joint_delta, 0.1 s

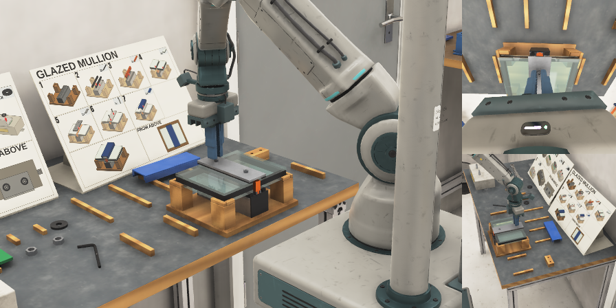R joints -29 42 -46 106 39 49 -44, 553 -43 966, 0 0 -100, 13 -99 0, 8. Torso joints 580. Base. Camera -608 947 1558, 70 -62 -36, -67 -74 -3

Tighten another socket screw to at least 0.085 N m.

R543473564501442475259502 B500500500
